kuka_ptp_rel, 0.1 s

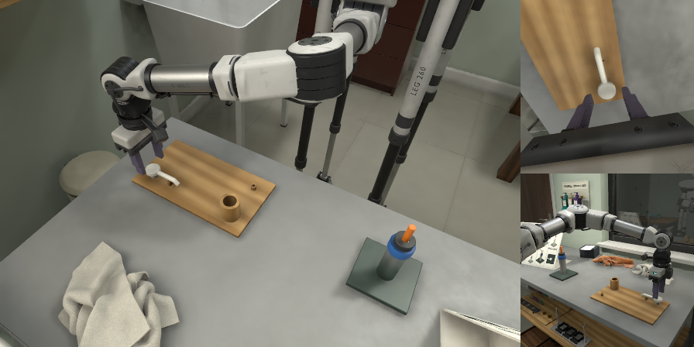R joints -17 103 103 92 78 77 12, 730 -251 63, 0 0 -100, 99 11 0, 52. Torso joints 609. Base. Camera 1050 299 678, -54 -39 -75, -59 80 1

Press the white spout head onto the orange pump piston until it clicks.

; hold
